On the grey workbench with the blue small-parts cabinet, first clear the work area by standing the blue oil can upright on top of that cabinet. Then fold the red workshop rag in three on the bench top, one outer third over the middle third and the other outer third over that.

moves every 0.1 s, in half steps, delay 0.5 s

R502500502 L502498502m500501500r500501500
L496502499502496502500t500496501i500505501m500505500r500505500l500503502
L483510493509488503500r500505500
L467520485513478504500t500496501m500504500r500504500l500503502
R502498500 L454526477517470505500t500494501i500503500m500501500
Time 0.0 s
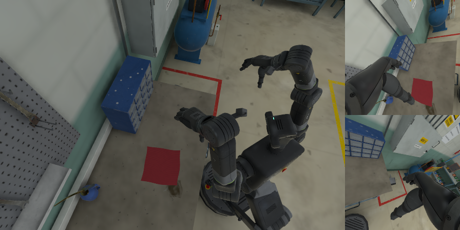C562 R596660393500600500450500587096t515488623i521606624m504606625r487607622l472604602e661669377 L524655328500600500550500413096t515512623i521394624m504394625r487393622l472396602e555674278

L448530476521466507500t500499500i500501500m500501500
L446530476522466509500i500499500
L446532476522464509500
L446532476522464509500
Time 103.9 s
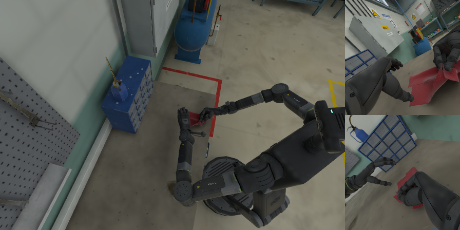C562 R560777396436526427427510568000t515539624i519551626m505549625r487547622l473549609e677727420 L532771397501582557501557418090t515506624i521401625m504401625r488400622l472402606e524726274

L518514487518520499500
L517522493514514498500
L514526500508510499500
L510518502
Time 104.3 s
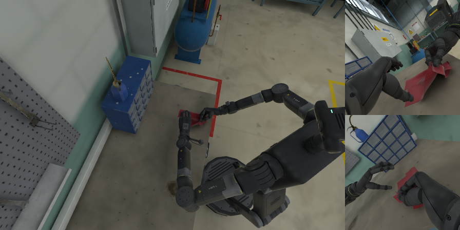C562 R560777396436526427427510568000t515539624i519551626m505549625r487547622l473549609e677727420 L536773393510574566491567426090t515506624i521401625m504401625r488400622l472402606e527731270

hold
hold
L502498500
hold
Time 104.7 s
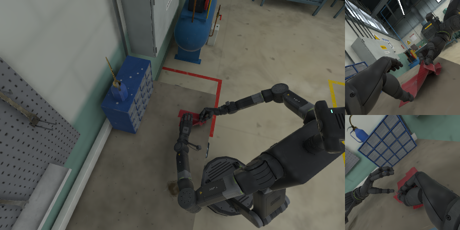C562 R560777396436526427427510568000t515539624i519551626m505549625r487547622l473549609e677727420 L539777392517568572484574434090t515506624i521401625m504401625r488400622l472402606e530735270

hold
L508498499502498498500
L514498500503494493500
L518498499503492491500
L518498501501492492500
L519498505501492492500
L518498509501492492500
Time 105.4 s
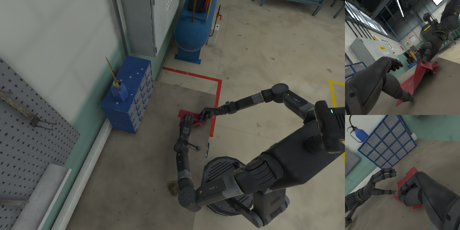C562 R560777396436526427427510568000t515539624i519551626m505549625r487547622l473549609e677727420 L539778392518568572483574435090t515506624i521401625m504401625r488400622l472402606e530736271

L519498515503492491500
L517498518501492494500
L517498522
L514496522500498498500
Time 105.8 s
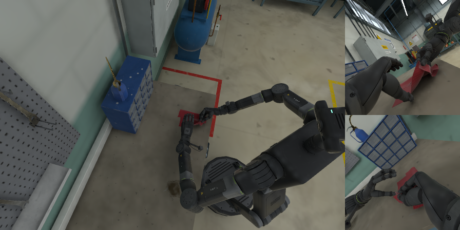C562 R560777396436526427427510568000t515539624i519551626m505549625r487547622l473549609e677727420 L542778392518566573490575435090t515506624i521401625m504401625r488400622l472402606e533740269

L510496525
L505494521
L499490518500502502500
L494486513501504504500
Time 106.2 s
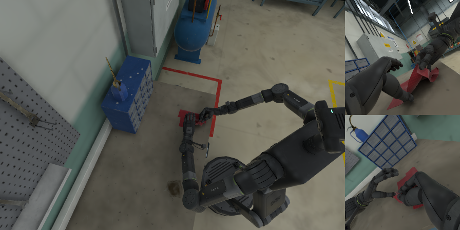C562 R560777396436526427427510568000t515539624i519551626m505549625r487547622l473549609e677727420 L545778395517564575498576435090t515506624i521401625m504401625r488400622l472402606e537745271

L486486512503504506500
L483488511501504506500
L481490511501506506500
L479490509501508506500
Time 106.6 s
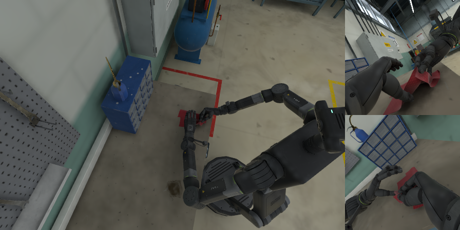C562 R560777396436526427427510568000t515539624i519551626m505549625r487547622l473549609e677727420 L546777400518564575499576435090t515506624i521401625m504401625r488400622l472402606e536746274

L477492510501506506500
L477492508501506506500
L477494508501504506500
L475496508501504506500
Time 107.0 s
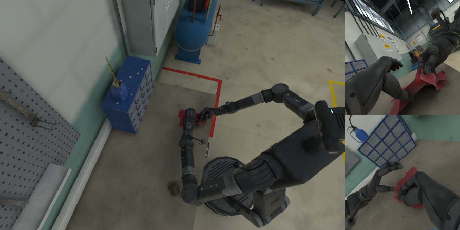C562 R560777396436526427427510568000t515539624i519551626m505549625r487547622l473549609e677727420 L543775402518564575494577436090t515506624i521401625m504401625r488400622l472402606e533743277

L477494510503504504500
L477494508501504504500
L487496506
hold
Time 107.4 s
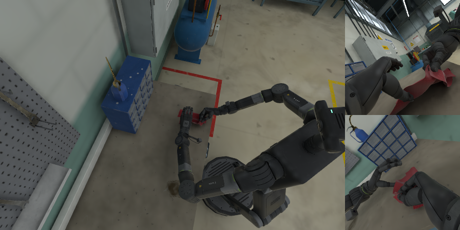C562 R560777396436526427427510568000t515539624i519551626m505549625r487547622l473549609e677727420 L539774404519564574488577437090t515506624i521401625m504401625r488400622l472402606e530739281

L502498500
hold
hold
hold
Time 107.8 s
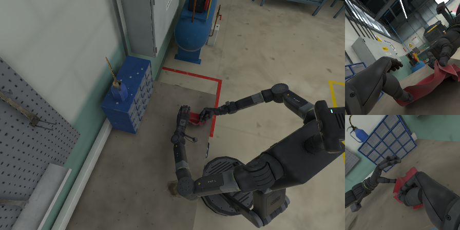C562 R560777396436526427427510568000t515539624i519551626m505549625r487547622l473549609e677727420 L534774406519564574485577438090t515506624i521401625m504401625r488400622l472402606e528737284

Lt500499500i500501500m500501500r500501500l500501501
L502498498t500495500i500505500m500505500r500505500l500505502
L501500496t500495500i500505500l500504502
L501502494t500495500i500505500m500505500r500505500l500502501
L501504496t500495500i500505500m500505500r500505500l500504502
L501504496t500495500i500505500m500505500r500505500
L501502496t500495500i500505500m500505500r500505500l500504501
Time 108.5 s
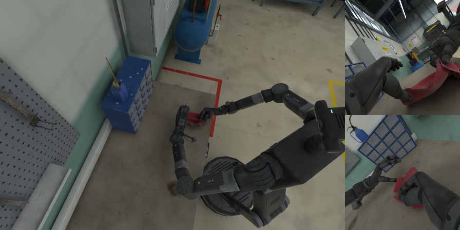C562 R560777396436526427427510568000t515539624i519551626m505549625r487547622l473549609e677727420 L533774406519564574485577438088t515505624i521402625m504401625r488401622l472403606e528737284

L501502496500500502500t500495500i500505500m500505500r500505500l500506501
L501502496498500502500t500495500i500505500m500505500r500505500l500506500
L502502498t500495500i500505500m500505500r500505500l500505500
L502502498t500496500i500505500m500505500r500505500l500504500
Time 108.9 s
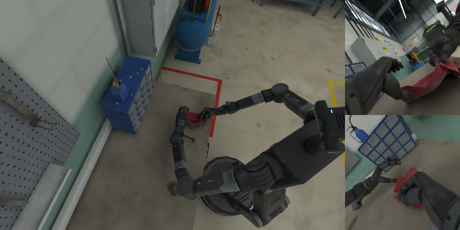C562 R560777396436526427427510568000t515539624i519551626m505549625r487547622l473549609e677727420 L533775405519564574485576437074t515498624i521409625m504408625r488408622l472408608e528737283

L501502496498500500500t500496500i500505500m500505500r500505500l500505500
L501504496t500496500i500505500m500505500r500505500l500505500
L501502496t500496500i500505500m500505500r500505500l500505500
L502502498498502500500t500496500i500505500m500505500r500505500l500505500
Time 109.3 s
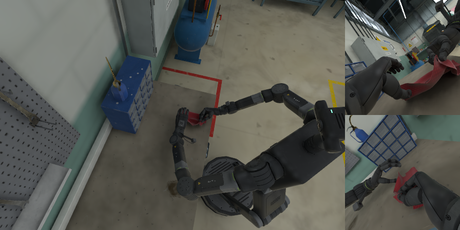C562 R560777396436526427427510568000t515539624i519551626m505549625r487547622l473549609e677727420 L533776404518565574484576437062t515492624i521416625m504415625r488414622l473416609e528737283

L501502496496500503500t500496500i500505500m500505500r500505500l500505500
L501502496496500503500t500496500i500505500m500505500r500505500l500505500
L501504496t500496500i500505500m500505500r500505500l500505500
L501504496498500500500t500495500i500505500m500505500r500505500l500505500
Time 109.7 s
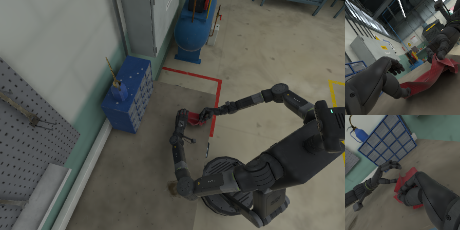C562 R560777396436526427427510568000t515539624i519551626m505549625r487547622l473549609e677727420 L532777404518566573484575436051t515487624i521422625m504421625r488420622l473422609e528737283

L501502496498500500500t500495500i500505500m500505500r500505500l500505500
L501502496t500495500i500505500m500505500r500505500l500505500
L499502496498500500500t500495500i500505500m500505500r500505500l500505500
L499502496496500501500t500495500i500505500m500505500r500505500l500505500
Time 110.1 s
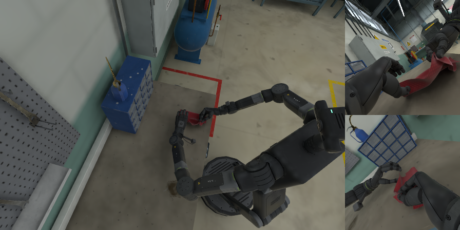C562 R560777396436526427427510568000t515539624i519551626m505549625r487547622l473549609e677727420 L532778403518567572483574435039t515482624i521428625m504427625r488427622l473428609e528737283

L501502496t500495500i500505500m500505500r500505500l500505500
L501502496t500495500i500505500m500505500r500505500l500505500
L501502496t500495500i500505500m500505500r500505500l500505500
L501502496498500502500t500495500i500506500m500505500r500505500l500505500
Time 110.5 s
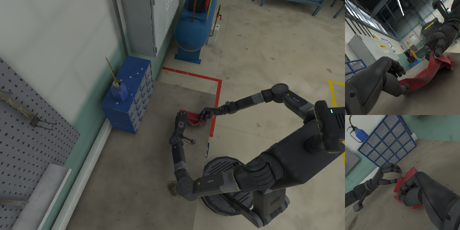C562 R560777396436526427427510568000t515539624i519551626m505549625r487547622l473549609e677727420 L532779403518568571483573434027t515477624i521435625m504434625r488433622l473434609e528736282

L501502496t500495500i500506500m500505500r500505500l500505500
L501502496t500495500i500506500m500505500r500505500l500505500
L501502496t500495500i500506499m500505500r500505500l500505500
L501502496498500500500t500494500i500506499m500505500r500505500l500505500
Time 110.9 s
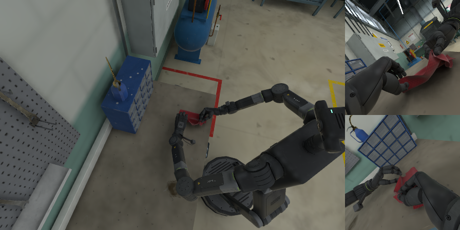C562 R560777396436526427427510568000t515539624i519551626m505549625r487547622l473549609e677727420 L532780402518569570483572433015t515471625i521441626m504440625r488439622l473441609e527736282

L501500496t499494500m500505500r500505500
Lt499493500i500504499m500505500r500505500
Lt499492499
L504498499t500490497i499506498m500503498
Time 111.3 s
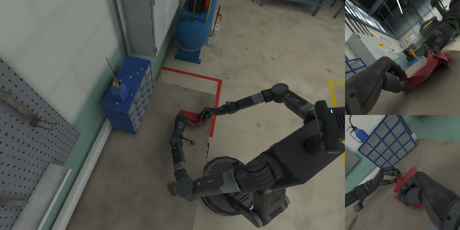C562 R560777396436526427427510568000t515539624i519551626m505549625r487547622l473549609e677727420 L531781401517570569482571432002t516465625i521448626m504446625r488446622l473447609e527736282

Lt501484494i499509496m500505497
Lt501480492i499512495m501506496
Lm501506497
Lt501481493i498511496
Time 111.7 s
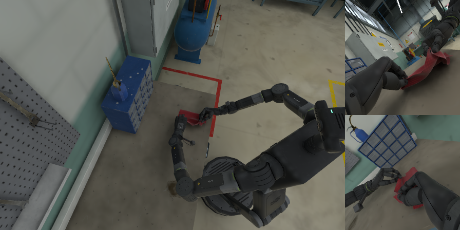C562 R560777396436526427427510568000t515539624i519551626m505549625r487547622l473549609e677727420 L531782401517571569482571432000t515462626i522449626m504451627r488452622l473451609e527735282

hold
hold
hold
R505494503502500502500 L502496502
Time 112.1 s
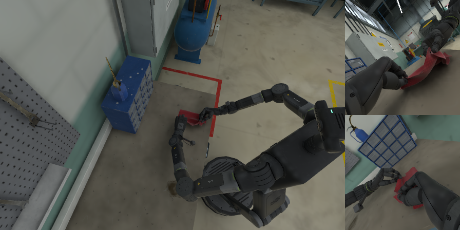C562 R560777396436526427427510568000t515539624i519551626m505549625r487547622l473549609e677727420 L531782401517571569482571432000t515461625i523449626m504451626r488453622l473451609e527735282

R505490507503500504500 L501492506
R506490513505500503500 L502490510
R506494515507498503500 L502486514
R508498515510498502500 L501486518
R508500515512498502500 L501488520
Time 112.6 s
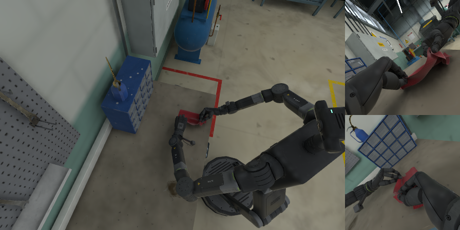C562 R560777396436526428427510568000t515539624i519551626m505549625r487547622l473549609e677727420 L531782401517571569482571432000t515461625i522450626m504451626r488453622l473451609e527735282

R507500517514498500500 L501490522498500500500
R507500517516496500500 L501494522
R507500517518496497500 L502498524496500501500
R506502515520496497500 L502502524
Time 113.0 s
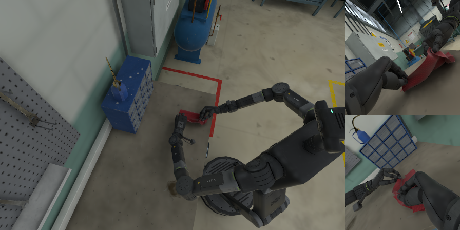C562 R561776399436528428426506567000t515539624i519551626m505549625r487547622l473549609e677726420 L531780403517571569482571432000t515461625i522450626m504451626r488453622l473451609e526735284

R505502517519496495500 L503504522496500501500
R506504515519496495500 L503510518
R506504513517496493500 L504512516496500503500
R505506509517496493500 L504512514
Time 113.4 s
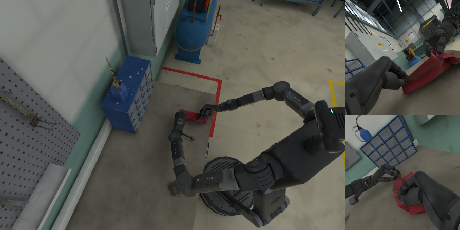C562 R562777403438535430425499566000t515539624i519551626m505549625r487547622l473549609e677723421 L531779408517572568482570431000t515461625i522450626m504451626r488453622l473451609e526734288

R505504507514496496500 L503508510
R505504505510498498500 L505510505498500500500
R505502503506498499500
hold
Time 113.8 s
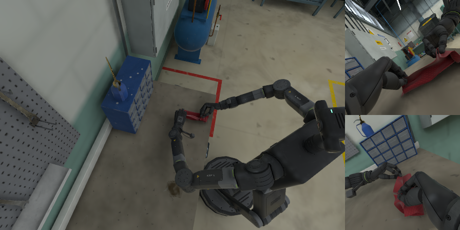C562 R562778406441546434423493564000t515539624i519551626m505549625r487547622l473549609e677720422 L531781412517573566482568429000t515461625i522450626m504451626r488453622l473451609e526735292

hold
hold
hold
hold
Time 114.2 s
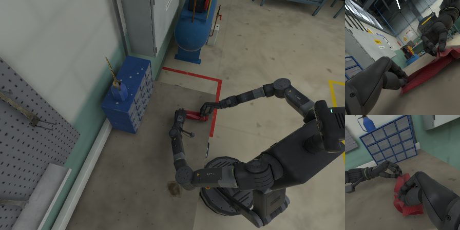C562 R563780408443552436422490562000t515539624i519551626m505549625r487547622l473549609e676719423 L531784413517574565482567428000t515461625i522450626m504451626r488453622l473451609e526735295

hold
hold
hold
hold
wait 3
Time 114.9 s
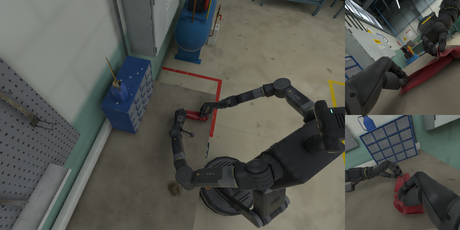C562 R563780407444552436422490561000t515539624i519551626m505549625r487547622l473549609e676719423 L531783413517574565482567428000t515461625i522450626m504451626r488453622l473451609e526735295

hold
hold
hold
hold
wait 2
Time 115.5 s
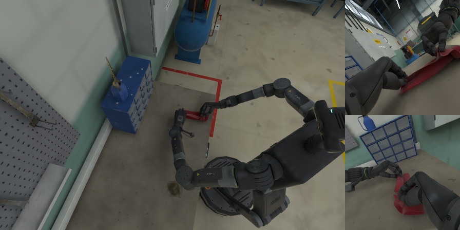C562 R563780407444552436422490561000t514539624i519551626m505549625r487547622l473549609e676719423 L531783413517574565482567428000t515461625i522450626m504451626r488453622l473451609e526735294

hold
hold
hold
hold
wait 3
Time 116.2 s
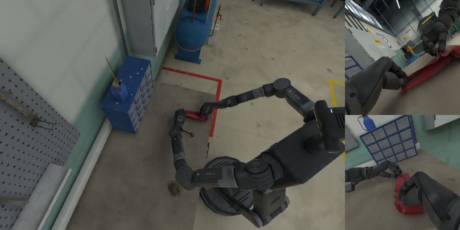C562 R563780407444552436422490561000t514539624i519551626m505550625r487547622l473549609e676719423 L531783413517574565482567428000t515461625i522450626m504451626r488453622l473451609e526735294

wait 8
R502498502502500498500
R501500504507500493500
R501502506511500490500
R501504506513500490500
R503504504509502493500
R502502502
R504504501502500498500
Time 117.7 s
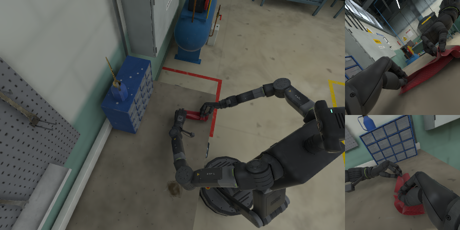C562 R563780408444553437422491561000t514539624i519551626m505550625r487547622l473549609e676718423 L531783413517574565482567428000t515461625i522450626m504451626r488453622l473451609e526735294

hold
R502502500
R502502498
R502502498
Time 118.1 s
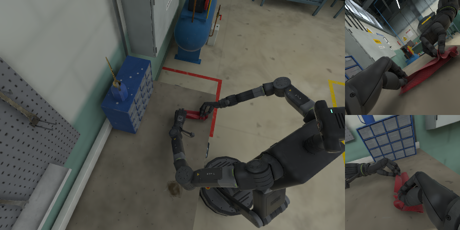C562 R563781409447561441421491561000t514539624i519551626m505550625r487547622l473549609e676717423 L531783413517574565482567428000t515461625i522450626m504451626r488453622l473451609e526735294

hold
hold
L505498503
L505496507498498500500t501491496i499502499m500498499r499493501l498494501
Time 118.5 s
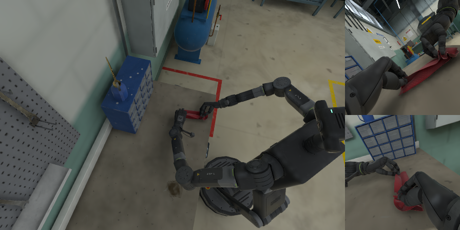C562 R563782409448561441421492561000t514539624i519551626m505550625r487547622l473549609e675717423 L531783413517574565482567428000t515461625i522450626m504451626r488453622l473451609e526735294

R504502499 L505496509t500508499i499487501m500488499r499483501l498481501
L505494509t500519499i500479500m500478500r499472502l499476500
L506496511t500521500i499478500r501481500l501481499
Rl499500500 L508496513i500485499m500485500r501492498
L511496517t500506500r500496498l501494499
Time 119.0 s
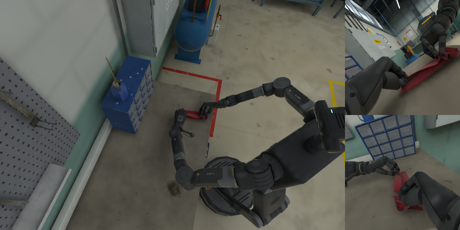C562 R563782409448561441421492561000t514539624i519551626m505550625r487547622l473549609e675717423 L531783414517574565482567428000t515461625i522450626m504451626r488453622l473451609e527735295

L511496519r500497499
R502502498 L511494521t500502500
L514494522t500502500
L515494522
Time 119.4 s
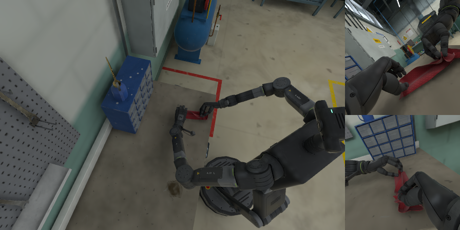C562 R563782409448561441421491561000t514539624i519551626m505550625r487547622l474549609e675717423 L532783416516575565482567428034t515478624i521429626m504430626r487427623l472426610e527735297

L515492518t501500500
L512492514
L512492512t500499500
L509494509
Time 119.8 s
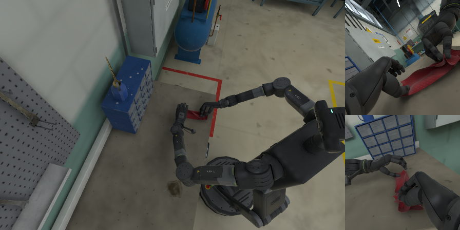C562 R563783409448561441421491561000t514539624i519551626m505550625r487547622l474549609e675717423 L533782419516575565482567427042t515482624i521425626m504425625r488425622l472422609e527735300

R502502498 L507496505
hold
L504498499
R504500497
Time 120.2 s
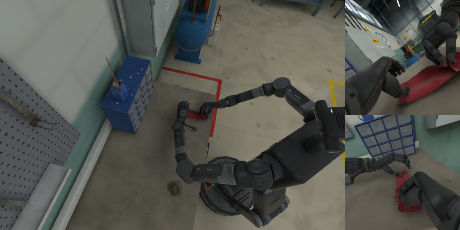C562 R563783409448562441421491561000t514539624i519551626m505550625r487547622l475548609e675717423 L536782423516575565482567427042t515482624i521425626m504425625r488424622l472422609e528736303

hold
hold
L519492491502500500500
L536488482504502499500
